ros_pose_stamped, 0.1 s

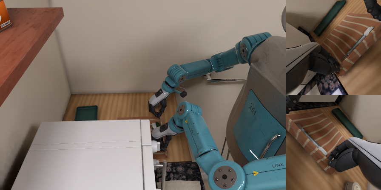R 360 -345 963, -14 0 -99, 99 6 -14, 0, tips 16 43 122, 23 53 124, 4 51 123. L 378 -144 965, -14 2 -99, -97 21 14, 0, tips 16 -41 125, 22 -52 126, 4 -47 124. Base. Camera 542 472 1704, -10 -79 -60, -99 13 0
right_pose: {position: {x: 0.3597, y: -0.3451, z: 0.9629}, orientation: {x: -0.685, y: -0.725, z: 0.048, w: 0.049}}
right_gripper: {position: 0.0000}
right_thumb: {thumb_x: 0.0160, thumb_y: 0.0434, thumb_z: 0.1220}
right_index: {index_x: 0.0230, index_y: 0.0533, index_z: 0.1242}
right_middle: {middle_x: 0.0044, middle_y: 0.0509, middle_z: 0.1231}
left_pose: {position: {x: 0.3779, y: -0.1442, z: 0.9653}, orientation: {x: 0.625, y: -0.777, z: -0.049, w: 0.047}}
left_gripper: {position: 0.0000}
left_thumb: {thumb_x: 0.0156, thumb_y: -0.0410, thumb_z: 0.1249}
left_index: {index_x: 0.0219, index_y: -0.0515, index_z: 0.1260}
left_middle: {middle_x: 0.0037, middle_y: -0.0469, middle_z: 0.1237}
base: {forward: 0.0000, left: 0.0000, turn_left: 0.000}

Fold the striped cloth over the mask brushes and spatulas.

right_pose: {position: {x: 0.3701, y: -0.3465, z: 0.9610}, orientation: {x: -0.684, y: -0.724, z: 0.062, w: 0.061}}
right_gripper: {position: 0.0004}
right_thumb: {thumb_x: 0.0181, thumb_y: 0.0620, thumb_z: 0.1132}
right_index: {index_x: 0.0195, index_y: 0.0404, index_z: 0.1179}
right_middle: {middle_x: 0.0047, middle_y: 0.0461, middle_z: 0.1209}
left_pose: {position: {x: 0.3874, y: -0.1443, z: 0.9624}, orientation: {x: 0.625, y: -0.776, z: -0.065, w: 0.056}}
left_thumb: {thumb_x: 0.0186, thumb_y: -0.0685, thumb_z: 0.1122}
left_index: {index_x: 0.0187, index_y: -0.0308, index_z: 0.1160}
left_middle: {middle_x: 0.0045, middle_y: -0.0417, middle_z: 0.1202}
base: {forward: 0.0000, left: 0.0001, turn_left: 0.000}
